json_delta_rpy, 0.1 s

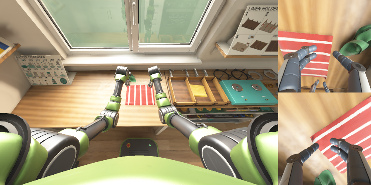R 666 -124 837, -10 10 -99, -89 44 13, 29, tips 0 -24 146, 12 22 146, -12 23 146. L 668 104 871, -1 -8 -100, 100 0 -1, 42, tips 0 30 146, 12 -29 147, -12 -29 147. Base. Head 0 58. Camera 104 0 1597, 53 0 -85, 0 -100 0

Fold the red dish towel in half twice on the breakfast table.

{"right": {"position": {"x": 0.6, "y": 0.2, "z": -5.0}, "rotation": {"roll": -0.4, "pitch": 0.2, "yaw": -1.6}, "grip": 0.24}, "left": {"grip": 0.34}}
